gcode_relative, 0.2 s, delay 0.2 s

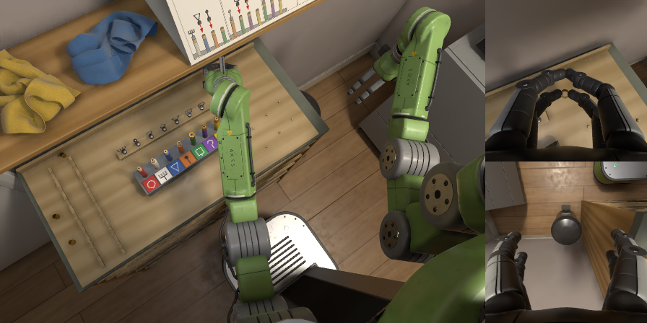R 389 -471 75, 0 0 -100, 0 100 0, 126, tips 18 -74 147, 18 74 147, -18 74 147, -18 -74 147. L 648 -78 117, 64 -31 -70, -44 -90 0, 0, tips 19 5 146, 18 -7 146, -18 -13 147, -18 10 146. Base. Camera 252 188 894, 18 -21 -96, -56 -82 8

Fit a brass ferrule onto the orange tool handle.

T2 G91 G1 X-25.6 Y42.0 Z15.7 A0.1 B0.1 C-9.7 S0.0
